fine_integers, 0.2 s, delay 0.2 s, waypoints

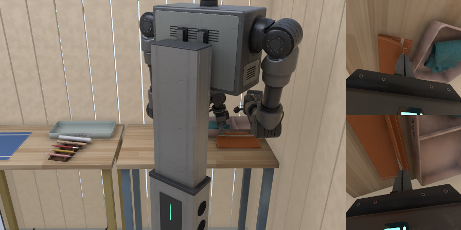R 479 -34 860, 21 4 -98, 77 61 19, 2. L 382 93 859, 17 -8 -98, 78 61 8, 2. Base. Camera -948 -600 1600, 73 55 -40, 60 -80 0
47919,-3427,86017,13051,26623,1884,164,38170,9293,85891,13023,26511,-36,161,0,0,0

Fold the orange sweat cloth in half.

47911,-3468,85909,13027,26576,1962,1631,38292,9359,85708,12998,26470,-24,1761,9,0,1
